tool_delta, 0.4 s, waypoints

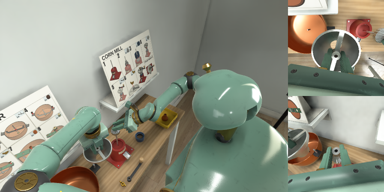R -142 690 552, -86 50 1, 1 0 100, 21. L -199 672 413, -1 100 0, 75 0 66, 22. Base. Camera 954, 0 66 75, 100 0 0

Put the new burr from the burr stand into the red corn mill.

R451501529500500500479 L500500499500500500478 B500500500
